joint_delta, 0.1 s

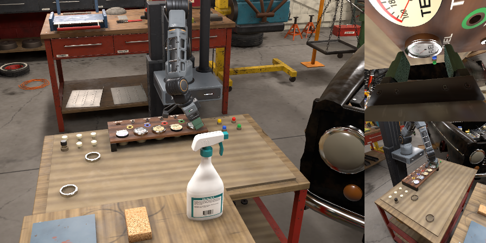R joints 14 35 115 37 44 43, 456 -15 87, -1 43 -90, -100 -5 -1, 67. Torso joints 528. Base. Camera 1905 -407 845, -87 20 -45, 23 97 0

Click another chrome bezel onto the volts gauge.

R500480502489514515500 B500500500
